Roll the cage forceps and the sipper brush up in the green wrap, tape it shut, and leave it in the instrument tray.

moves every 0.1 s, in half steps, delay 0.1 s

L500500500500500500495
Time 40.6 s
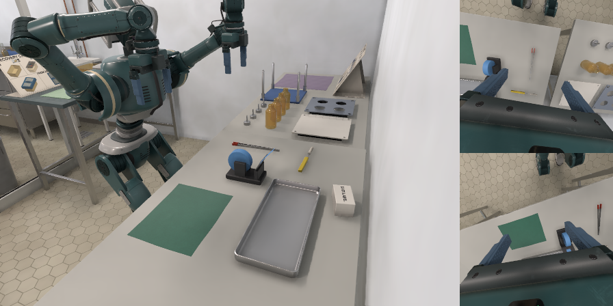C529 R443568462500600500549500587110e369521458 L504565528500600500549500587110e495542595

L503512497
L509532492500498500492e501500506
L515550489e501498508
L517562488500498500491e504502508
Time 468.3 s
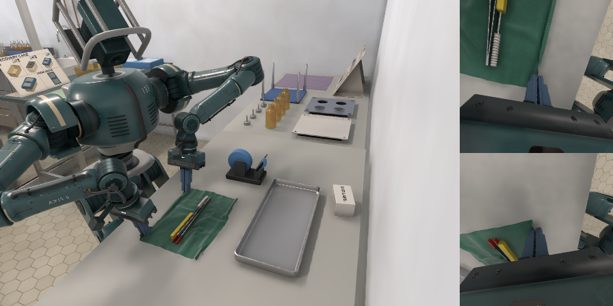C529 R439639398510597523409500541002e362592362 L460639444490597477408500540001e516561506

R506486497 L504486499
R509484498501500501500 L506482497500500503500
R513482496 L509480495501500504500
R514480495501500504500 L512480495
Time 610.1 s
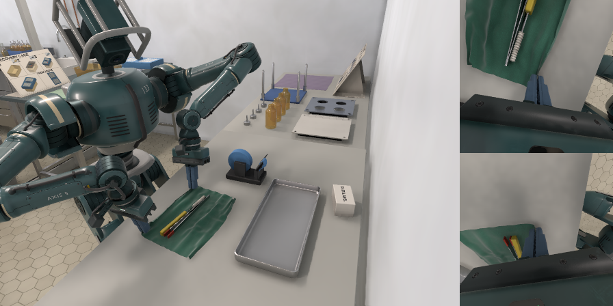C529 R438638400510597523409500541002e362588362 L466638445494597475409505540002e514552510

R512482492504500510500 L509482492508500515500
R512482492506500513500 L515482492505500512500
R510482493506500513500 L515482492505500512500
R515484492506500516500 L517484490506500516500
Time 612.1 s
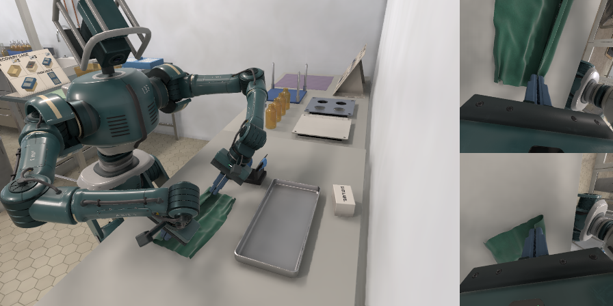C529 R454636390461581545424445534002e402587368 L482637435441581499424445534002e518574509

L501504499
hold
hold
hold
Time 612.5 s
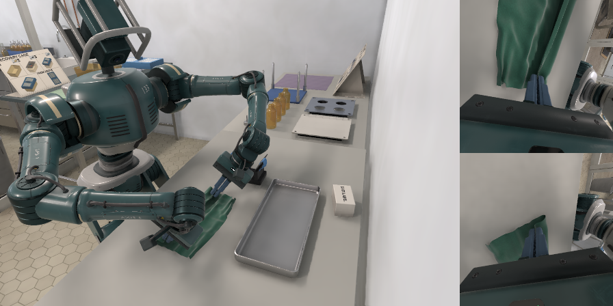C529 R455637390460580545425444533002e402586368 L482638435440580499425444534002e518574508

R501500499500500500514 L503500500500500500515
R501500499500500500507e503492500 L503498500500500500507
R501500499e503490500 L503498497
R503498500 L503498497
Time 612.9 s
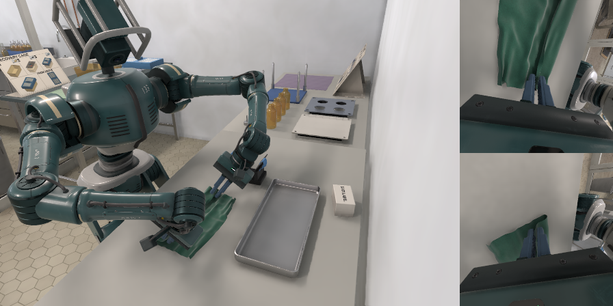C529 R455637389460580545425443533007e403585368 L483638435440580499425444534008e518574508

R506500497499500499500 L506500497
R507502496499500496500 L509500498500500497500
R509502495499500496500 L510500496499500496500
R509502495499500496506 L507500496497500494505
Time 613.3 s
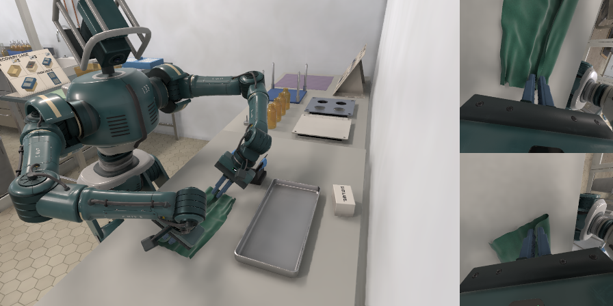C529 R456637389462581545424445534007e403585368 L484638434441581499424444534008e518574508

R510502496497500497500 L509502495497500494500
R509500495497500497500 L510500496499500496500
R509498495497500494500 L510498496497500494500
R509496495497500494500 L509496498497500494500
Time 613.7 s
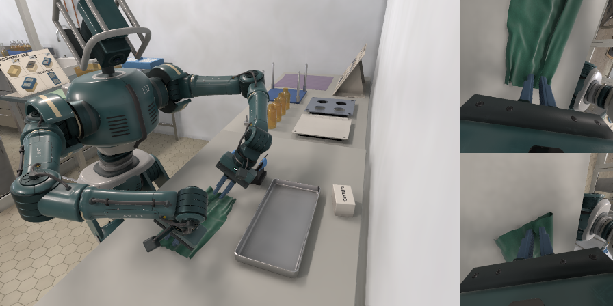C529 R459637388464583543422448535013e404585368 L486638433444583498422448535013e518573508

R509494495497500494500 L509494498497500494500
R507494493496500493506 L510494499496500493506
R503492494495500488500 L507490502495500488500
R496488496492500483508 L501484507494500484508
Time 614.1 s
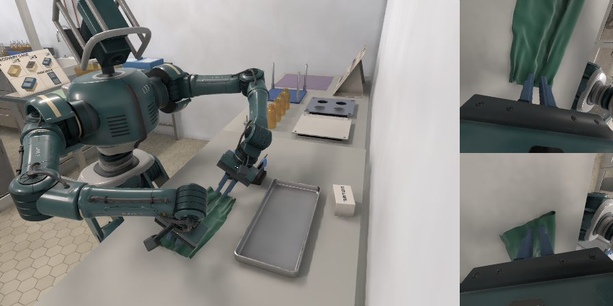C529 R460636387468585541420452536019e402584368 L488637433448585496420453536019e518571509

R494484497492500480500 L498482510491500481500
R493482495492500483500 L498484510491500481500
R497488497495500488500 L500490506
hold
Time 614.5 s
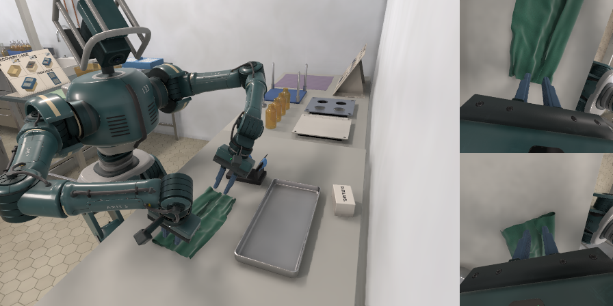C529 R459633386479591536414466538024e395582365 L488633435459591491414466538024e518566513

L500500500500500500500
hold
hold
R489502502493502495500 L493500507500502492500
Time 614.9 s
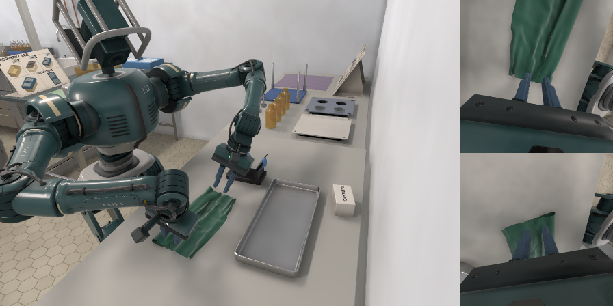C529 R459633386480591536414466538024e395582365 L488633435459591491414466538024e518566513

R478502506486502491500 L484502512501506483500
R473500509484504488500 L477500516501508477500
R474500507484504488500 L478502517502508479503
R474502507484504488500 L479502516501508480500
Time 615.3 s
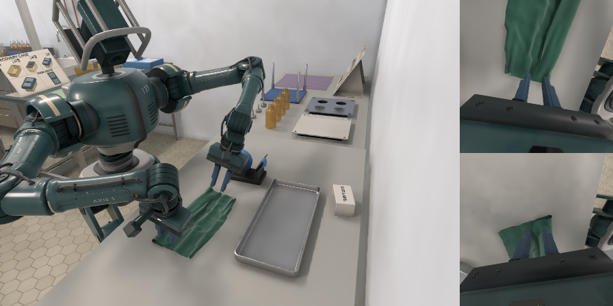C529 R455633387487595528413475543024e387581362 L484633437470595493412476542025e517561512

R473502506482502489500e458486492 L479502516500508479496
R474500507482502489500 L479500516501508477500
R477500507484504488500 L481500515502508479500
R481504506485504489500 L485504511502506482500
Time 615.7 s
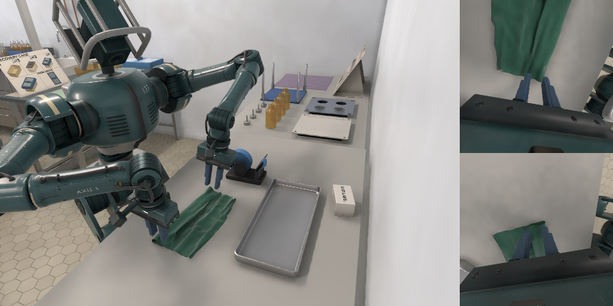C529 R450633389495599516412488547024e378579361 L480634441485599495412489546023e515555510

R486506505485504492500 L488506508502504485500
R490508504486502494500 L490508507502504485500
R491508502487502495500 L490508507502504485500e484480479
R490508501486504496500 L491508505502504485500e483478478
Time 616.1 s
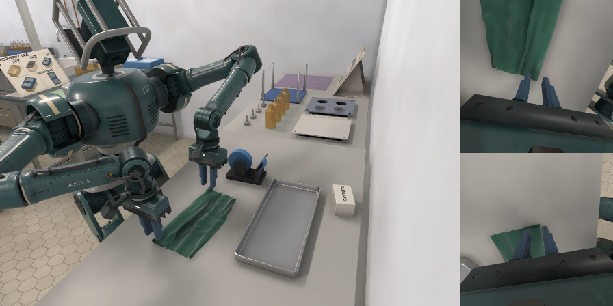C529 R446635390502600504413500550024e375579361 L477635443498600497413500550023e513551506

R489506502486504496500 L491506505502504487500
R494502503492502497500 L494504503500502492500
R499502501
hold
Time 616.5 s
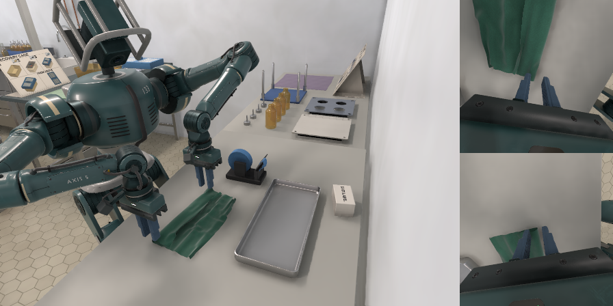C529 R445636390504600498414505551024e374579361 L476636443504600497414505551023e510549503

hold
R499506501 L503504500
R499510501 L504510502
R499514501 L506514500
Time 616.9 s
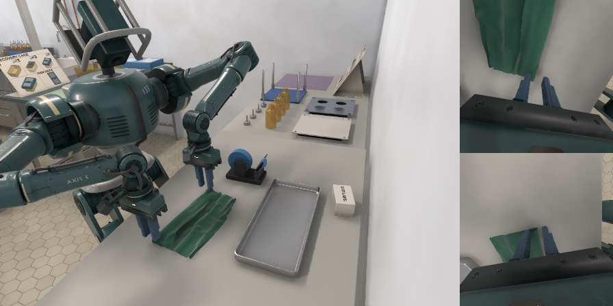C529 R445637390504600498414505551024e374579361 L476637443504600497414505551023e511550503

R499514499 L506514500
R499510499 L504512499
R499508499 L503508500
R500506500 L500508500
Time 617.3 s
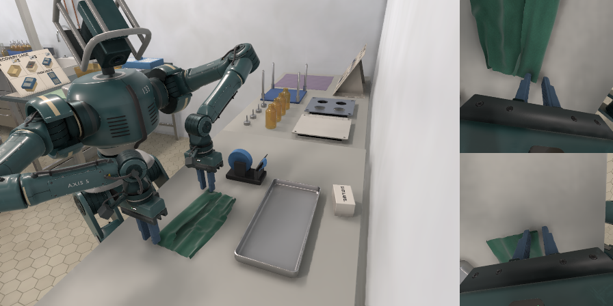C529 R445639390504600498414505551024e374580361 L477639443504600497414505551023e511551502

R500506500 L500508500
R501506499 L500508500
R501508499 L500506500
L500504500
